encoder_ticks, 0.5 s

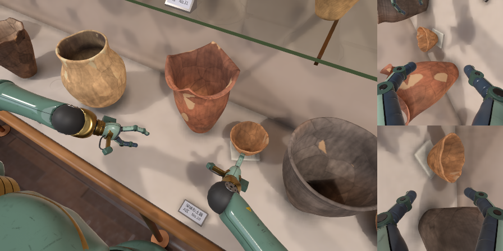R joints 95 69 -100 131 28 -57 83, 455 -187 830, 79 10 -61, 62 -4 79, 51, tips 0 -31 96, 0 31 97. L joints 116 64 -106 144 -120 39 -137, 358 52 902, 48 -64 -60, -36 48 -80, 51, tips 0 31 96, 0 -30 97. Torso joints 235. Camera 142 -245 1434, 48 32 -81, 52 -85 -3
3127,2833,908,3540,2364,1397,2993,51,0,-31,96,0,31,97,3373,2782,841,3691,685,2487,494,51,0,31,96,0,-30,97,235

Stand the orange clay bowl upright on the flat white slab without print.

done
